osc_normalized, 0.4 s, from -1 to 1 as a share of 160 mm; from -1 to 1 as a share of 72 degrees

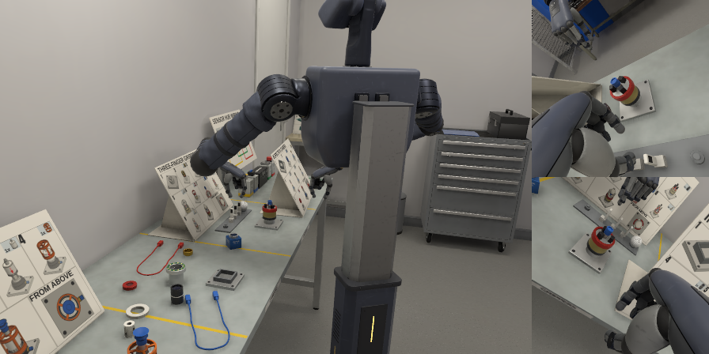R 432 -66 125, 1 0 -100, 53 85 0, 16, tips 15 25 124, 15 69 126, 7 43 74, -10 40 66, -21 39 60. L 506 263 121, -1 -1 -100, 22 98 -1, 15, tips 15 -26 124, 16 -68 125, 6 -43 73, -10 -40 65, -22 -39 59. Base. Camera -1066 547 632, 93 -24 -26, -24 -97 2

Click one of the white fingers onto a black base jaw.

[0.000, 0.000, 0.000, 0.000, 0.000, 0.000, 0.66, 0.000, 0.000, 0.000, 0.000, 0.000, 0.000, 0.000, 0.000, 0.000, 0.000, 0.000, 0.000, 0.000, 0.000, 0.000, 0.021, 0.086, -0.112, 0.004, -0.005, -0.210, 0.60, 0.000, 0.000, -0.006, 0.000, 0.000, 0.000, 0.000, 0.000, 0.000, 0.000, 0.000, 0.000, 0.000, 0.000, 0.000, 0.000, 0.000, 0.000]
